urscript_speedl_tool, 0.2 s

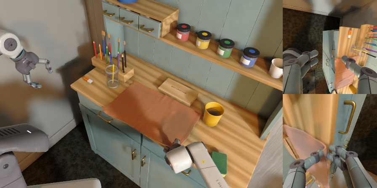R 148 897 509, 3 80 60, -41 56 -72, 6, tips 0 -22 145, 12 5 148, -12 -3 145. L -418 658 727, 21 94 27, 57 -35 74, 61, tips 0 39 145, 12 -38 147, -12 -39 147. Camera 1727, 1 72 69, 100 -2 0

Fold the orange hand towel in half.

speedl(in_tool([-0.001, 0.004, -0.004, 0.00, 0.00, 0.00]), a=5) # right
rq_move(228) # right
set_thumb([0.000, 0.000, 0.000]) # right
set_index([0.000, 0.073, 0.009]) # right
set_middle([0.000, 0.076, 0.008]) # right
speedl(in_tool([0.000, 0.000, 0.000, 0.00, 0.00, 0.00]), a=5) # left
rq_move(133) # left
set_thumb([0.000, 0.000, 0.000]) # left
set_index([0.000, 0.000, 0.000]) # left
set_middle([0.000, 0.000, 0.000]) # left
